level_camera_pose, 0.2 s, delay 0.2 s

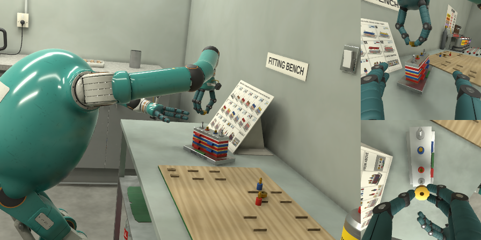R 142 400 1842, 0 100 0, -78 0 -63, 21, tips 0 -19 145, 12 20 146, -12 18 146. L 32 454 1877, 84 9 -53, -54 0 -84, 126, tips 0 75 145, 12 -74 147, -12 -74 147. Base. Camera 583, 3 24 97, 99 -11 0
R536600710500600500422500437021t500500500i500500500m500500500 L508613719584509447446500416126t500500500i500500500m500500500 B500500500

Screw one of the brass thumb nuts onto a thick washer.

R537605710500600500422500438006t500509497i500494498m500493498
